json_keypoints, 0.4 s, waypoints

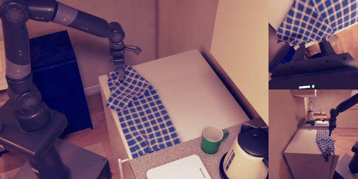R 345 -330 994, -3 -6 -100, -84 -54 6, 60. Camera -564 -896 2038, 59 33 -74, 44 -90 -5
{"arm": {"points": [349.5, -323.4, 1113.7, 378.9, -308.8, 991.6, 311.9, -351.6, 996.3]}}

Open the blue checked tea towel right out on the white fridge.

{"arm": {"points": [300.1, -359.5, 1110.1, 327.2, -330.9, 990.0, 270.8, -387.2, 990.3]}}
